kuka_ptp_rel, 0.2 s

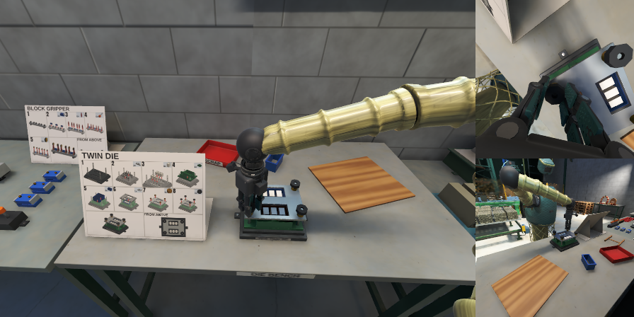R joints 116 35 65 126 -78 -70 -134, 560 -47 139, 0 0 -100, 61 -79 0, 30. Torso joints 637. Base. Camera 137 -3 658, 79 -1 -62, -1 -100 0

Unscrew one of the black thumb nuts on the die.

PTP_REL {A1 -1.25, A2 0.40, A3 1.30, A4 -0.04, A5 -0.58, A6 -1.14, A7 -19.50}
GRIP(19.7)
